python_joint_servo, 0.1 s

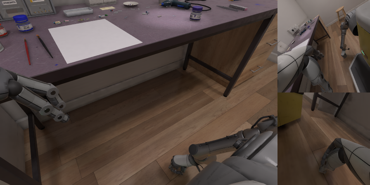R joints 1 64 -64 93 121 -4 -68, 265 -393 10, -11 14 -98, 80 60 0, 0, tips 18 42 122, 19 58 124, 7 47 75, -11 44 67. L joints 97 62 -44 133 -69 72 -148, 299 42 743, 0 0 -100, -34 94 0, 104, tips 9 10 133, 25 -112 135, 6 -113 135, -11 -113 131. Torso joints 225. Camera 123 -45 930, 62 -39 -68, -53 -85 0
right.servo_j([0.020, 1.123, -1.121, 1.617, 2.119, -0.066, -1.195])
right.gripper.move(0.000)
right.move_thumb(0.018, 0.042, 0.122)
right.move_index(0.019, 0.058, 0.124)
right.move_middle(0.007, 0.047, 0.075)
right.move_ring(-0.011, 0.044, 0.067)
left.servo_j([1.700, 1.084, -0.763, 2.313, -1.209, 1.257, -2.591])
left.gripper.move(0.104)
left.move_thumb(0.009, 0.010, 0.133)
left.move_index(0.025, -0.112, 0.135)
left.move_middle(0.006, -0.113, 0.135)
left.move_ring(-0.011, -0.113, 0.131)
torso.move(0.225)

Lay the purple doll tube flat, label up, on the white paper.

right.servo_j([0.034, 1.148, -1.144, 1.645, 2.125, -0.049, -1.183])
right.move_thumb(0.018, 0.044, 0.121)
right.move_index(0.019, 0.057, 0.122)
right.move_middle(0.007, 0.047, 0.076)
